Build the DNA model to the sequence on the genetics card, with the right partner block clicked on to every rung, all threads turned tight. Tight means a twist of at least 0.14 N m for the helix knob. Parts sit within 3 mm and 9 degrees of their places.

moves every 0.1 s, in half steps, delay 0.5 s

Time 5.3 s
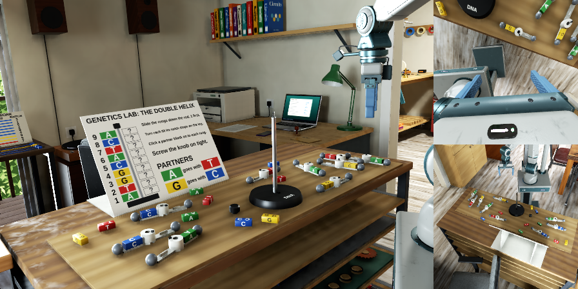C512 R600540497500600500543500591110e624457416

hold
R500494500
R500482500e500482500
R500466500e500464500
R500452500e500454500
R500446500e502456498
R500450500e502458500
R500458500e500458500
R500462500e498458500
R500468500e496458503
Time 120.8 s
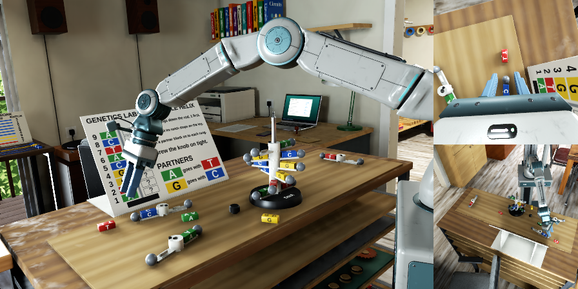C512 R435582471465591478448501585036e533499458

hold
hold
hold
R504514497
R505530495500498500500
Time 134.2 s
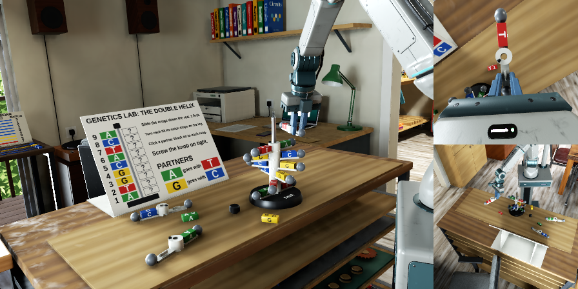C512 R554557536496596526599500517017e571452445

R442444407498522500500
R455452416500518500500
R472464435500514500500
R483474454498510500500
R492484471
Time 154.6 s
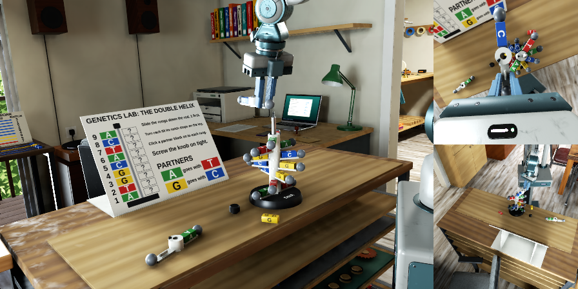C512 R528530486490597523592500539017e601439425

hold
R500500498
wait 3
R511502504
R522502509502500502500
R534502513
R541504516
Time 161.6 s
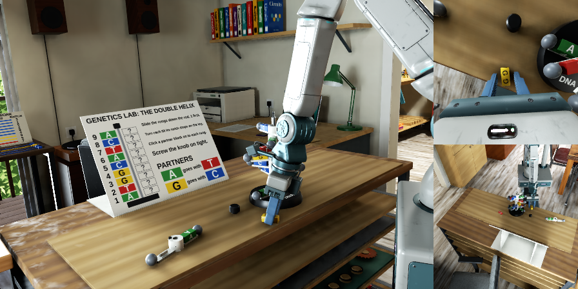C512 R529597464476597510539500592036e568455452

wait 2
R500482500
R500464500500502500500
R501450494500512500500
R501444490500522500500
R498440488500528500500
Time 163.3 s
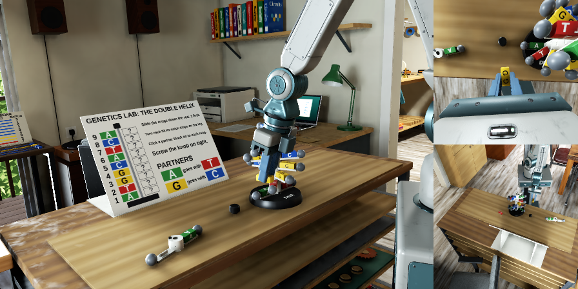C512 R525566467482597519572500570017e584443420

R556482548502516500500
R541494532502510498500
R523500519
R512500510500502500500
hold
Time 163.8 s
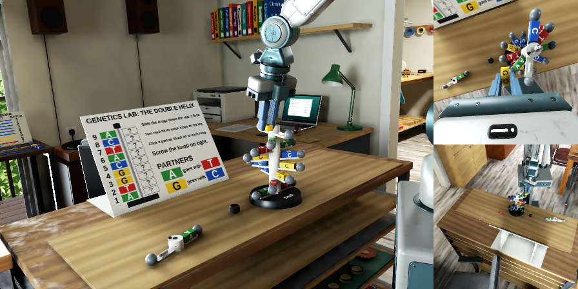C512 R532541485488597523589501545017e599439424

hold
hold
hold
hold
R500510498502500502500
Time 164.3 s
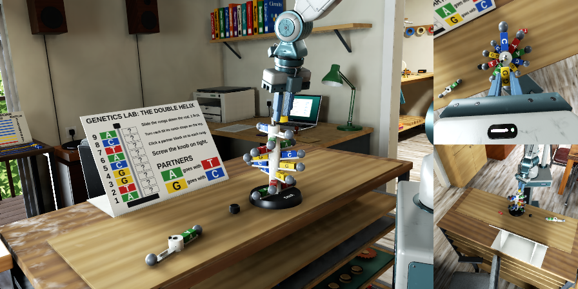C512 R540539492490597524592500539017e603438426

R500520498504502501500
R500528498504502501500
R500530500
R500528500502500502500
R500522500
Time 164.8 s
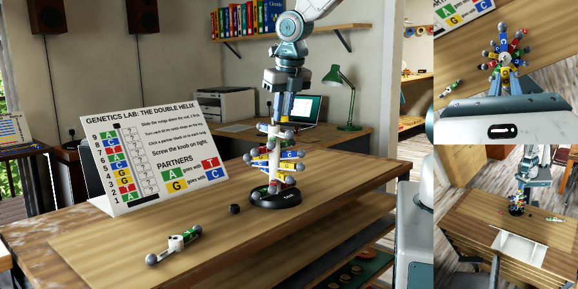C512 R540540492490596524592500539017e602438426

R502516500
R500514500
hold
hold
hold
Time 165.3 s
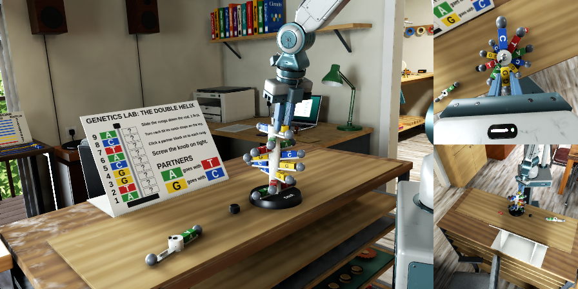C512 R540547491489596527593500538017e597439424

R500500500500500500500
hold
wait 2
R500500500500500500519
hold
hold
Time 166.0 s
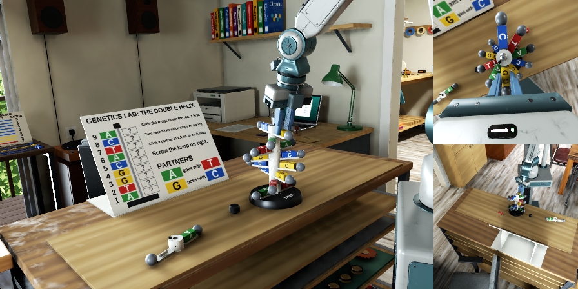C512 R540549491488595528593500538017e596440424

hold
R502496498
R503484492498500498500
R499470482498502498500
R488460471498506500500
R466464459500512500500
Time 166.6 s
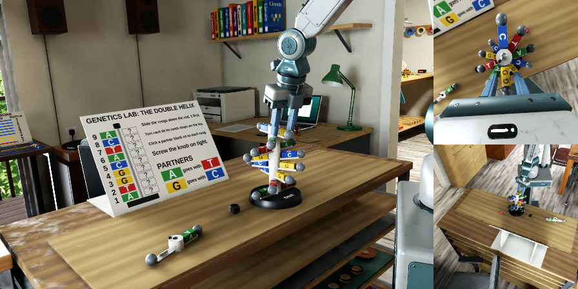C512 R540549491488595528593500538036e596440424

R433486445500522498500
R407512433498530498500
R398538426498534500500
R402552425498536500500
R406560425498536500500e380554427
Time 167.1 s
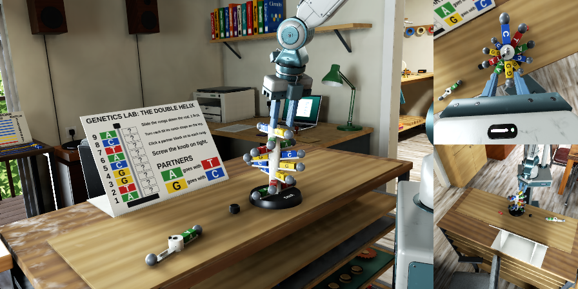C512 R537541485490596527594500534036e604438425

R406566425498536500500
R406566423498536502500
R408564425498536502500
R408564425498536502500
R408566425498536500500
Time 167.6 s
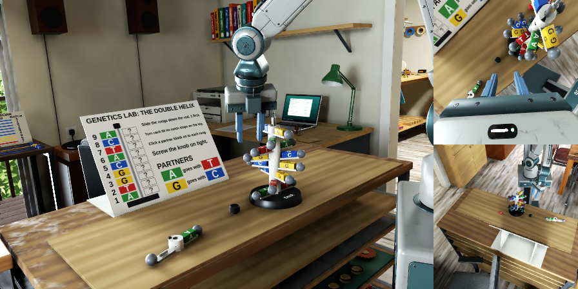C512 R513551467500596528600499503036e575447409

R408566427498536500500
R411562430498534502500
R420554435498530502500
R433544445498526502500
R450532463500518502500
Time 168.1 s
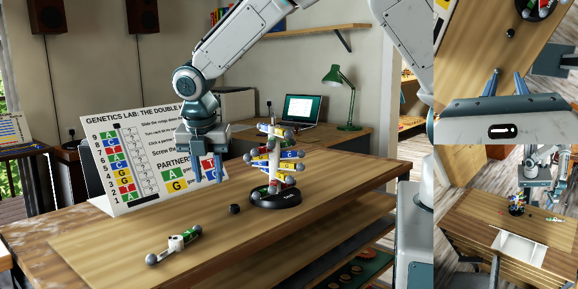C512 R488569446509596526595499470036e550468394

R466522477500512502500
R480512485498508502500
R489508492
R493502497500502500500
hold
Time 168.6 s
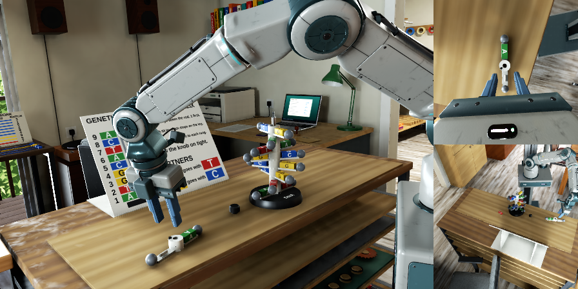C512 R469583431515596522584500446036e536489390

hold
hold
hold
hold
R506516499
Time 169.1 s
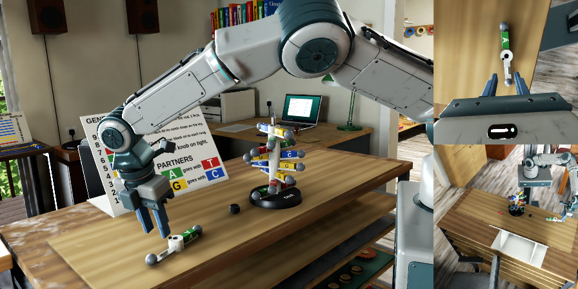C512 R466585428515596521582500443036e534492390

R510534497
R508548497
R502552498
R500544502
R500530502
R500514500
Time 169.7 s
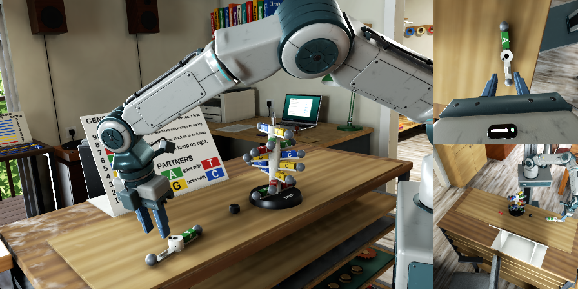C512 R467587428515597521582500443036e534493389

R500506500
hold
R500500500500500502464
hold
hold
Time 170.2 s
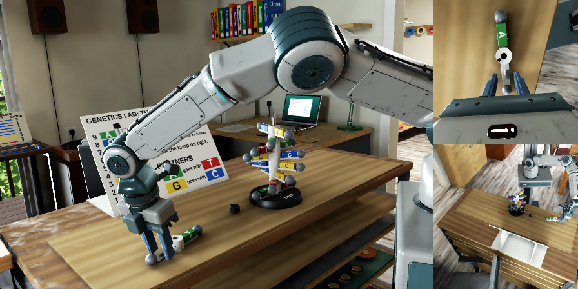C512 R468597428515596521582500443036e531498389

hold
hold
hold
hold
hold
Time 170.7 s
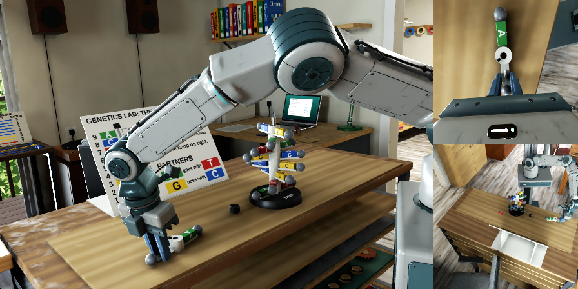C512 R467598428514597522582501443017e532498389

Re498490516
Re497478535
Re496472545
R500500502e497474547
Re497478547
R500500502e495482549
Re497484549
Re498488541
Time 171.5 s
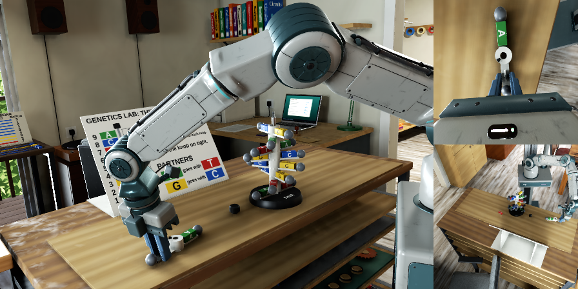C512 R467598428514597522582500443017e531494395

hold
hold
R500496500
R500484500
R503466504500498500500
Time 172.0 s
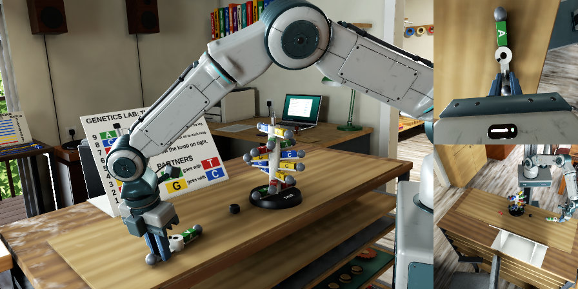C512 R467598428514597521582500443017e531490407

R518446514500490498500
R534432527500478498500
R559428546500462500500
R580430561500450500500
R591430570502444498500
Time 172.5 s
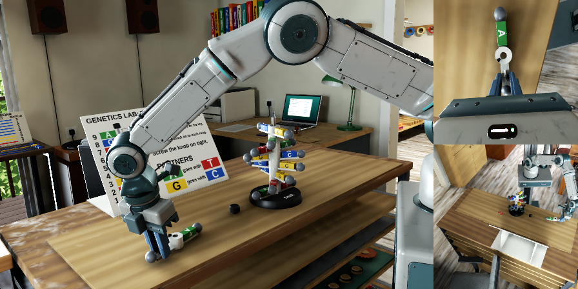C512 R467595428514597521582500443017e532487407

R591430570502442498500
R589428568500442498500
R589426568500442498500
R589426570502444498500
R589426568502444500500
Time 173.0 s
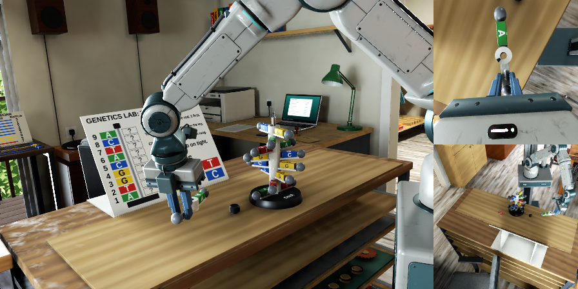C512 R484576441506597525597500476017e548464413

R588426566500444500500
R589426568500442498500
R589426568502442498500
R587428566502444498500
R579434559500448498500
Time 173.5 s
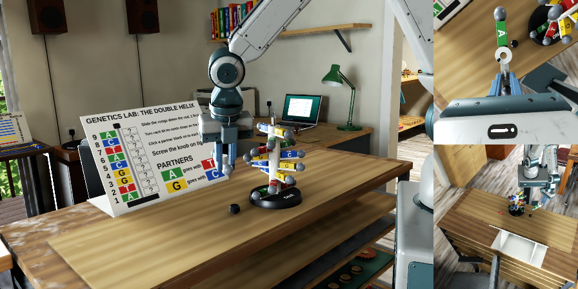C512 R507557459492597525596500529017e578445425

R568442553500454498500
R550456541502466500500
R535470529502476500500
R523482517500484498500
R514488512500490500500
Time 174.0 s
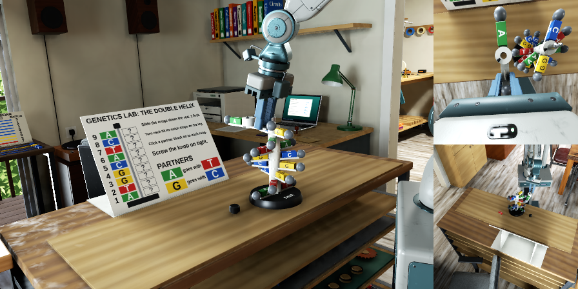C512 R529538476481597517569500572017e607438426

hold
R502498502
hold
hold
hold
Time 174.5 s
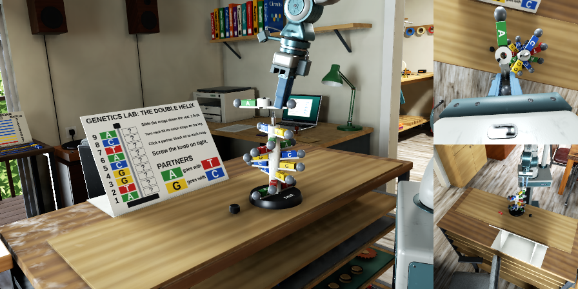C512 R538530483478597513552500585017e615438424

R505500509
R513500522
R519502532
R521504535
R524504537
R521506535
R516512526
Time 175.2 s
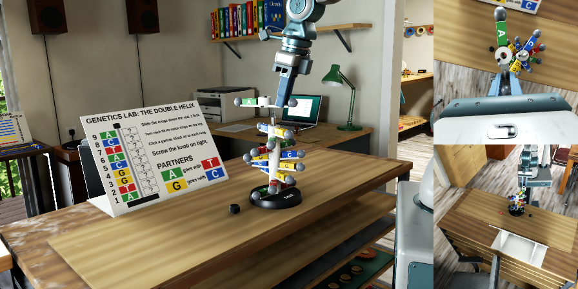C512 R539530485478597513552500585017e615438424

R511520517
R505524507
R502524502
R500524500
R500524500
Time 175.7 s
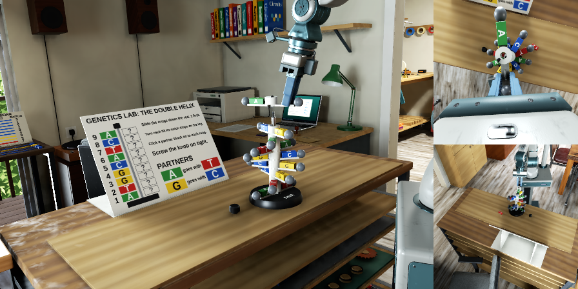C512 R545531494478597513552500585017e612438426

R500524500
R500520500
R500510500500498500500
hold
R500500500
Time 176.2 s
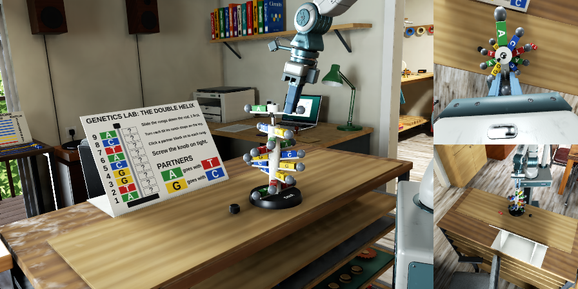C512 R546538495478597513552500585017e609438428

hold
R500502500
R500506500
R500512500
R500516500
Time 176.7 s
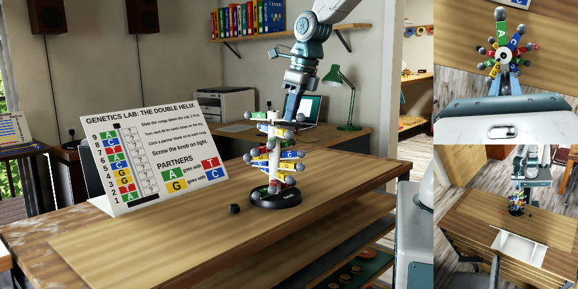C512 R546541495478597513551500586017e607438429

R500514500
hold
R500502500
hold
hold
R500500500500500500519
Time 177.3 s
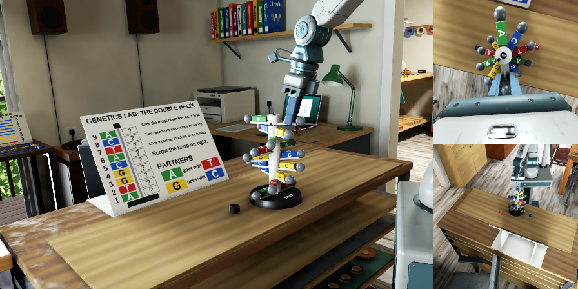C512 R546544495478597513551500586017e606438430

hold
hold
hold
R502496500
R506484497
R512470498
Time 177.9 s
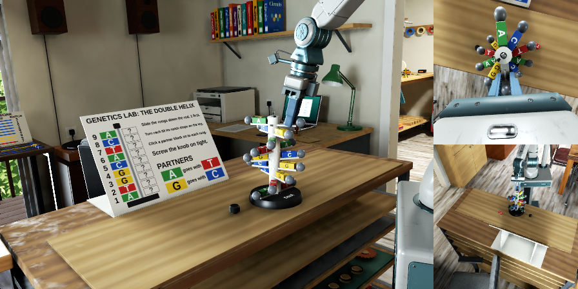C512 R546544495478597513551500586033e605438430

R517458506500494500500
R518454524500486500500
R515474558500472498500
R511504589500460498500
R505544602500452500500
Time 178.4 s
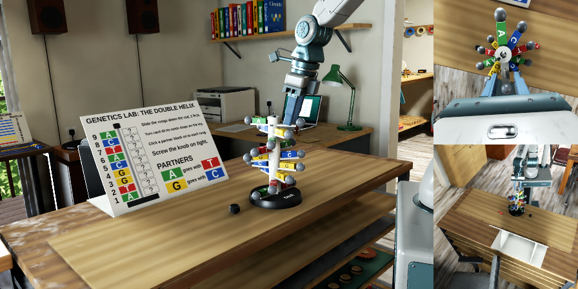C512 R547541495478597513551500586036e608438429

R503574601502448500500
R499594593502448500500
R494606586502448500500
R489614574502448500500
R485614563502450500500
